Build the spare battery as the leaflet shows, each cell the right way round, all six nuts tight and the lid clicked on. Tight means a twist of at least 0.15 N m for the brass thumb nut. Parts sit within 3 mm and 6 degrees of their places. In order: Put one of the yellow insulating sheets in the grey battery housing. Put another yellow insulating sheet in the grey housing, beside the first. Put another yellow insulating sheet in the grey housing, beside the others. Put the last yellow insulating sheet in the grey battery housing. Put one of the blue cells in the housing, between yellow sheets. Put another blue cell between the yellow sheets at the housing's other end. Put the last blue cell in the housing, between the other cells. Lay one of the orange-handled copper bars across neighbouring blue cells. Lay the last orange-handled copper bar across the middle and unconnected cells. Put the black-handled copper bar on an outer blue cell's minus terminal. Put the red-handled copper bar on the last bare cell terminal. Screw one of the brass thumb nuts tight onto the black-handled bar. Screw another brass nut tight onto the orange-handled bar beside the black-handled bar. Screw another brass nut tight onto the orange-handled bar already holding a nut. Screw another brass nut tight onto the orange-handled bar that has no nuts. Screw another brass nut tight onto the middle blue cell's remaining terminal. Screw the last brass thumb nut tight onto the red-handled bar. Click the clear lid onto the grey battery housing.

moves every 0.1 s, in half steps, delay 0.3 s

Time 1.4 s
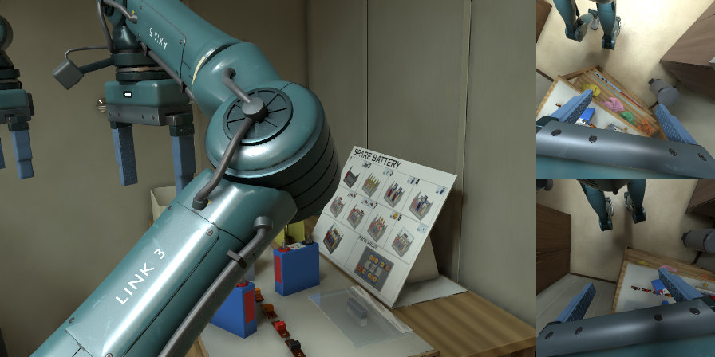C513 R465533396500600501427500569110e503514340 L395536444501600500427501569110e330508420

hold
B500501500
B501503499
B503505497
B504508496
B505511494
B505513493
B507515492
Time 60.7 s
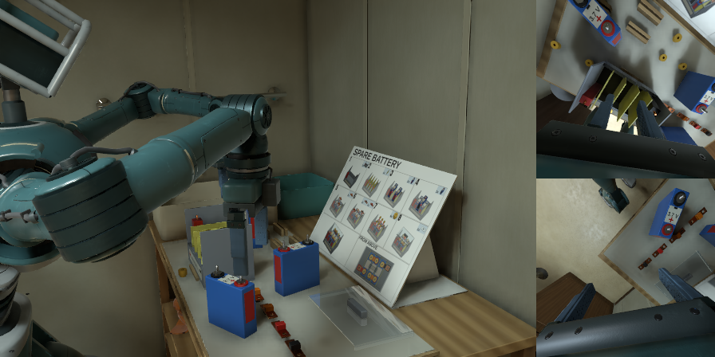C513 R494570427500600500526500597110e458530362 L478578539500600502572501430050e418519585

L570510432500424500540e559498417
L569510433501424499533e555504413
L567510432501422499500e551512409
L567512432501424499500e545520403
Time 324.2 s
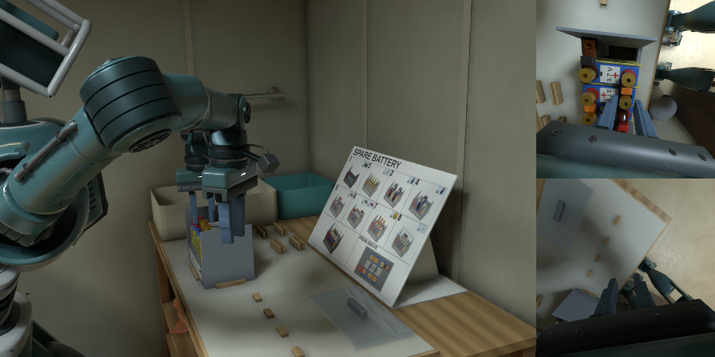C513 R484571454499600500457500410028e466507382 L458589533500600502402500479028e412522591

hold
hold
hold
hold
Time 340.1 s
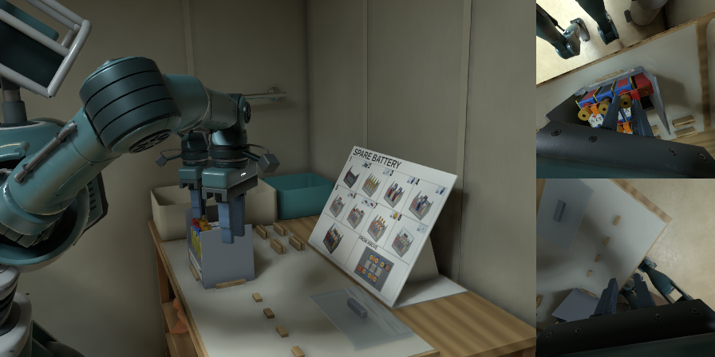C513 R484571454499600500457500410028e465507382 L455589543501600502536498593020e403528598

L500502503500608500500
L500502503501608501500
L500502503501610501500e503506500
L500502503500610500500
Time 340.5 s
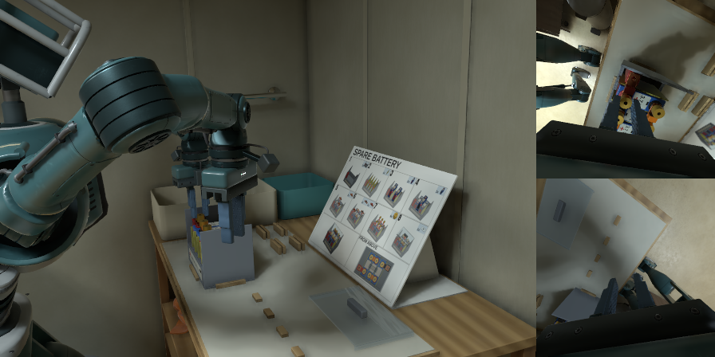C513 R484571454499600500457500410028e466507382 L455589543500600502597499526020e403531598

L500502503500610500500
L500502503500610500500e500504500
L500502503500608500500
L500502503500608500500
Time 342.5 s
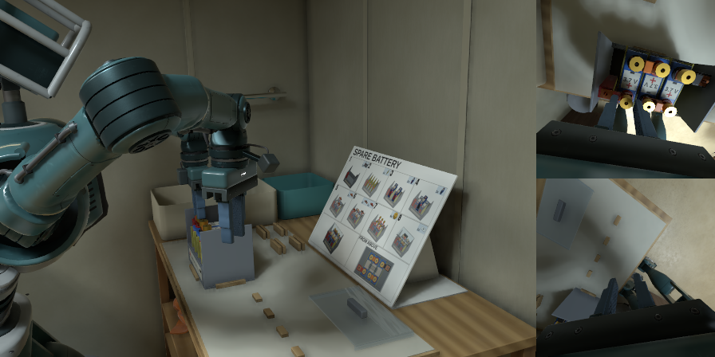C513 R484571454499600500457500410028e465507382 L454589543500600502551502414028e403533598

L500500500500392500500e499488499
L500500500500392500500
L499500499500390500500
L500500500500390500500
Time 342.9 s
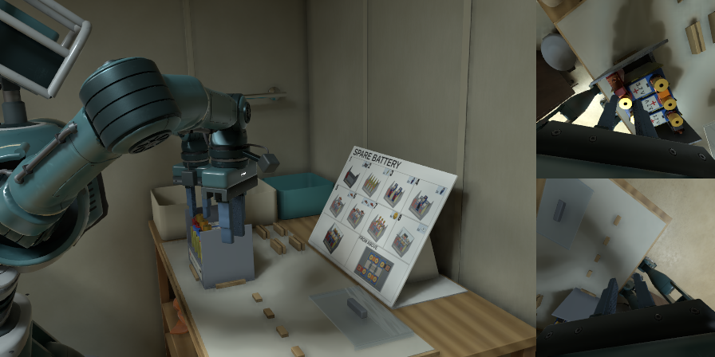C513 R484571454499600500457500410028e465507382 L455589543500600502598500479028e403531598

L500500500500390500500e500488497
L500500500500390500500
L500500500500392500500
L501500499500392500500
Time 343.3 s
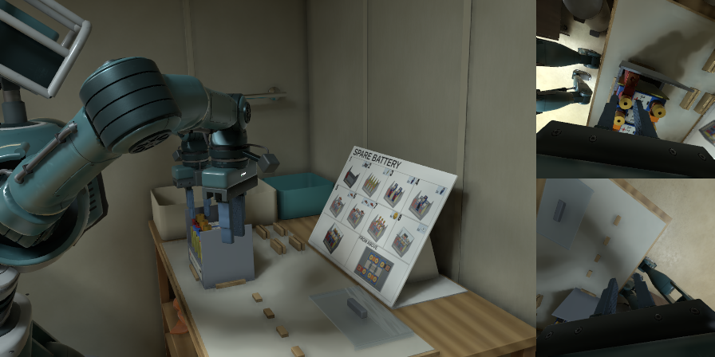C513 R484571454499600500457500410028e465507382 L455589543500600502581499559028e403529598

L501500499500390500500e500488497
L500500500500392500500
L499500499500392500500
L500500500500390500500e500488497
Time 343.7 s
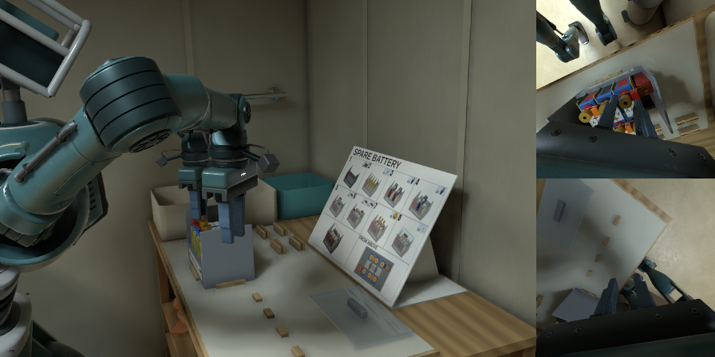C513 R484571454499600500457500410028e466507382 L455589543500600502510498599028e403528597

L500500500500392500500
L500498500500392500500
L500500500500390500500e499488496
L500500500500392500500
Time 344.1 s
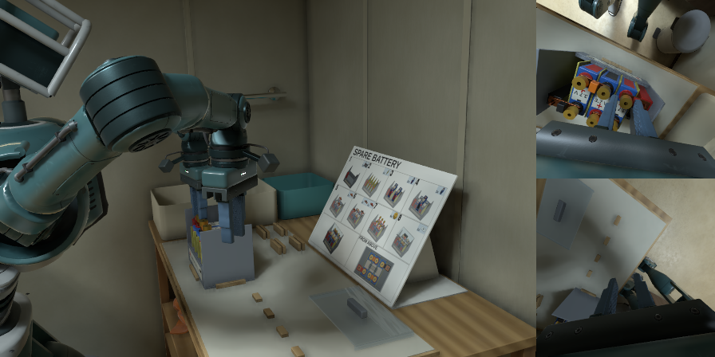C513 R484571454499600500457500410028e466507382 L455589543500600502442499581028e403526597

L499500499500392500500
L500500500500400500500e500488497
L500500500500438500500
L500500500500478500500
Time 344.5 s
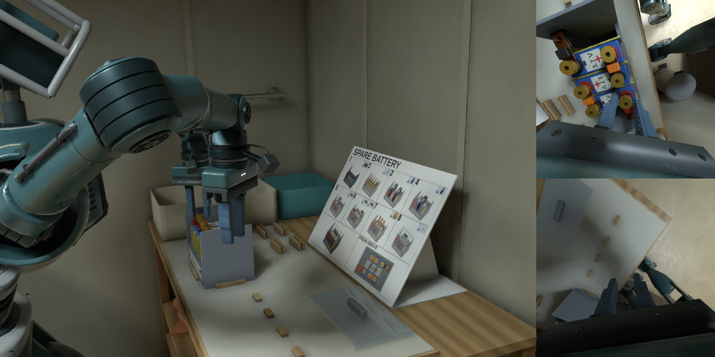C513 R484571454499600500457500410028e465507382 L455589543500600502401500511028e403524596

hold
L500500500500500500472
hold
hold
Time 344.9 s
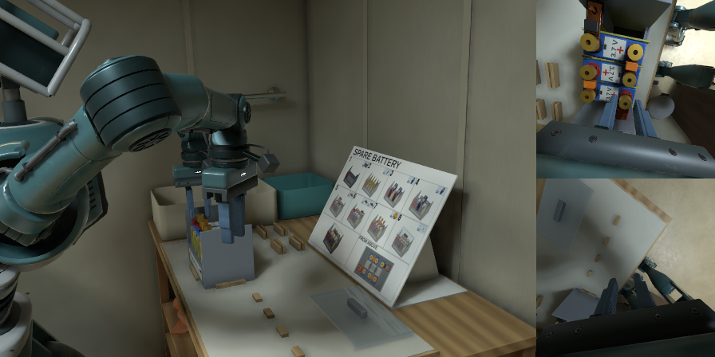C513 R484571454499600500457500410028e466507382 L455589543500600502404501473028e403522596

hold
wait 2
L500500500500546500500
L500500500500594500500
L500500500500608500500e500508503
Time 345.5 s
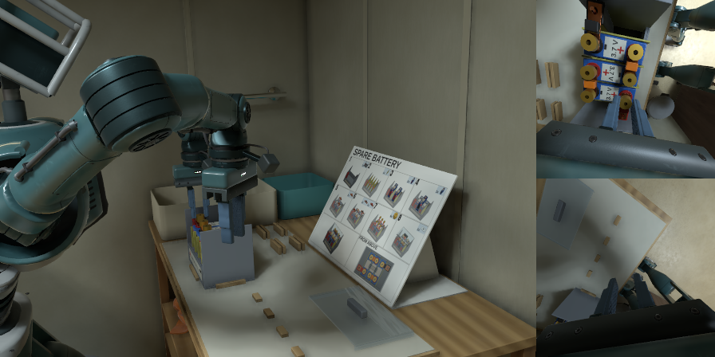C513 R484571454499600500457500410028e466507382 L455589543500600502404501473020e403522596

L500500500500608500500
L500500500500608500500
L501500501500610500500e500510503
L501500501500610500500
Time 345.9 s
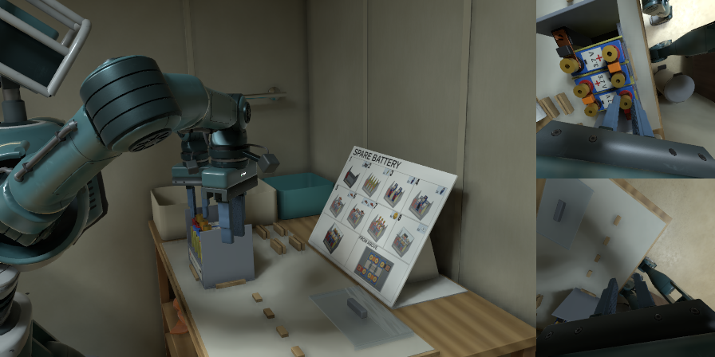C513 R484571454499600500457500410028e466507382 L454589543500600502407499538020e403524597

L501500501500610500500
L501500501500608500500e501508501
L503500500500610500500
L501500499500610500500
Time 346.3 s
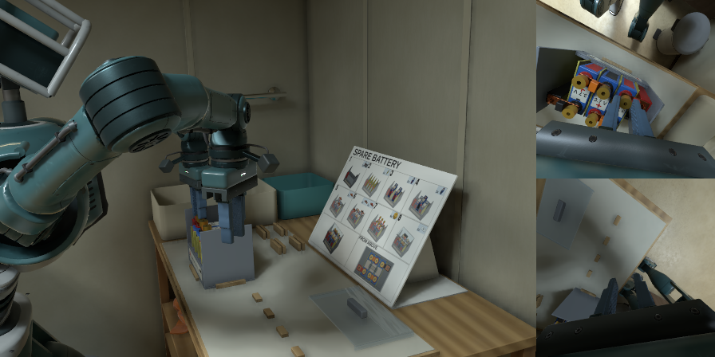C513 R484571454499600500457500410028e466507382 L454589543500600502466498594020e403527597

L501500499500608500500e501508501
L501500499500608500500
L501500499499610501500e500502500
L500500500499610501500
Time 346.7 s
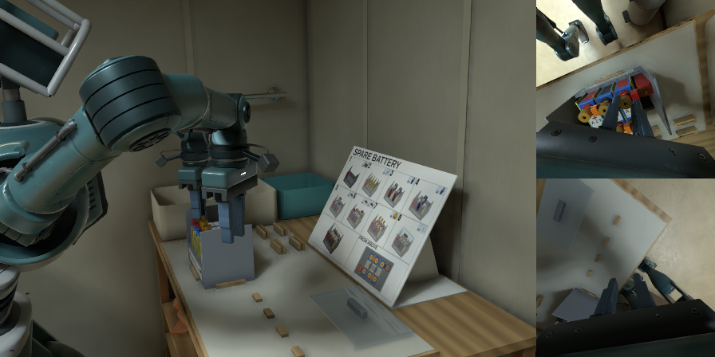C513 R484571454499600500457500410028e466507382 L454589543500600502547498588020e403529598

L500500500500608500500
L500500500500610500500
L500500500499610501500e503506500
L500500500499610501500
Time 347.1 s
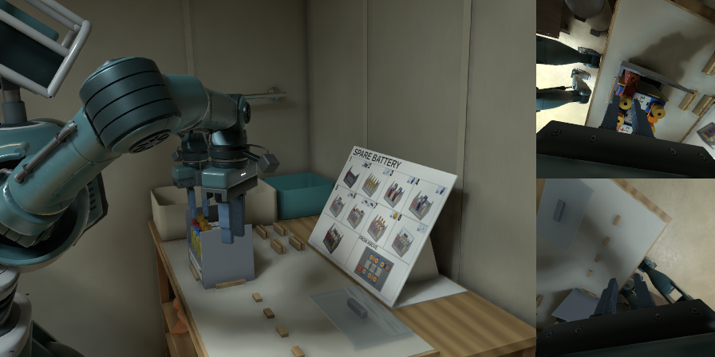C513 R484571454499600500457500410028e465507382 L455589543500600502597499524020e403531598

L500500500500608500500
L499500499500608500500e500504500
L499500501500610500500
L499500501501610501500
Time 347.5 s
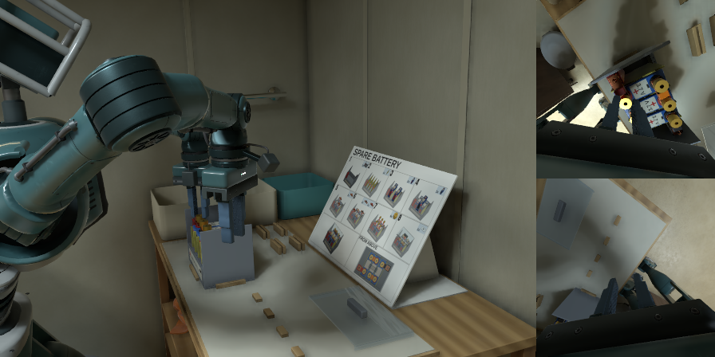C513 R484571454499600500457500410028e466507382 L455589543500600502583501444020e404533598

L499500501501610501500e501506501
L499500501500610500500
L497500503501602501514
L497500503501562501508e501500499
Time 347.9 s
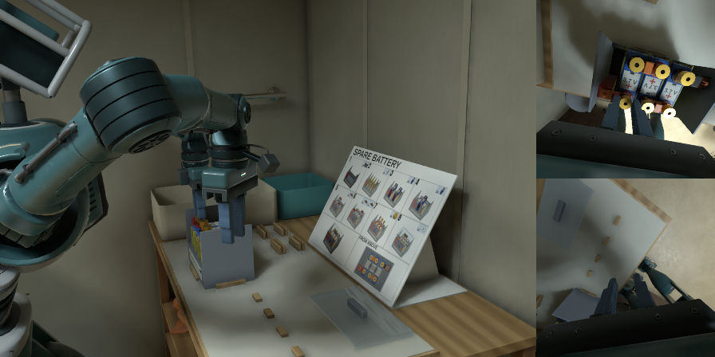C513 R484571454499600500457500410028e465507382 L455589543501600502514502401020e404534598

hold
L500500500500502500500
hold
hold
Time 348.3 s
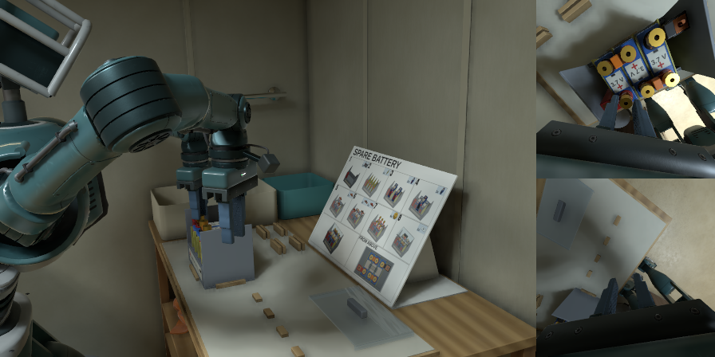C513 R484571454499600500457500410028e466507382 L454589543500600502456502410028e404534599

L500500500500454500500
L500500500500408500500
L500500500500392500500e499490499
L500500500500390500500
L500498500501392499500
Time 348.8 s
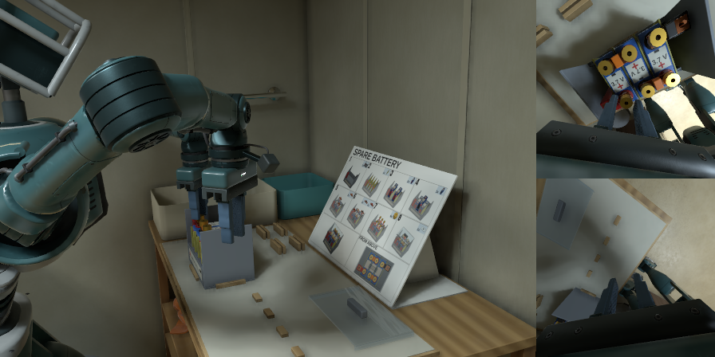C513 R484571454499600500457500410028e466507382 L454589543500600502479502402028e404535598

L501498499501392499500e500492500
L501500499500392500500
L500502500500392500500e499488499
L499502499500390500500
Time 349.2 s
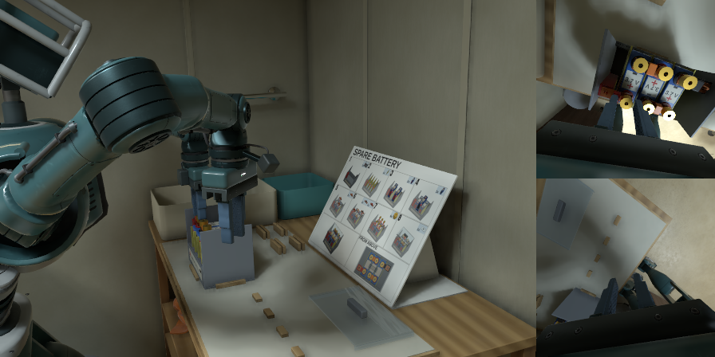C513 R484571454499600500457500410028e466507382 L455589543501600502558502419028e404533598

L499498499500390500500
L500500500500392500500
L501500501500392500500e499490499
L500500500500390500500
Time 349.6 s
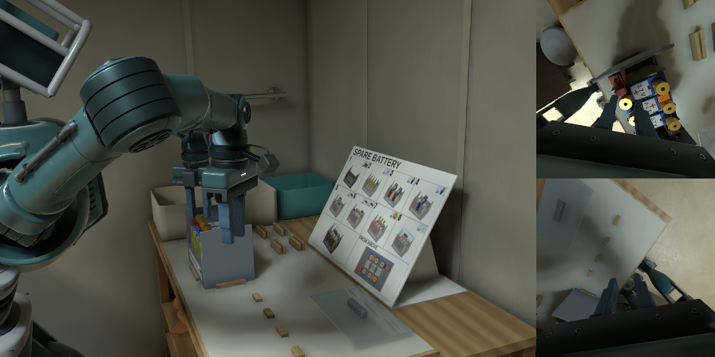C513 R484571454499600500457500410028e466507382 L454589543500600502599500489028e403531598

L500498500500392500500
L500500500500392500500e500490497
L500500500500390500500
L500500497500392500500
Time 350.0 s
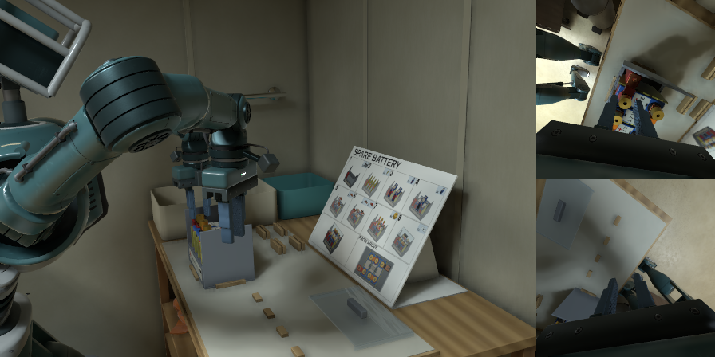C513 R484571454499600500457500410028e466507382 L455589543500600502575499566028e403530598

L500500500500392500500e500490497
L500500500500392500500
L500500500500390500500
L500500500500392500500e500490497
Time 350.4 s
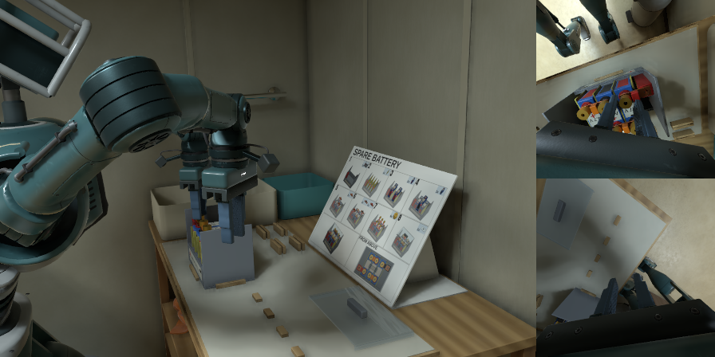C513 R484571454499600500457500410028e466507382 L455589543500600502503498600028e403527597

L501500499500390500500
L501500499500390500500e499484496
L500500500500392500500
L500498500500392500500
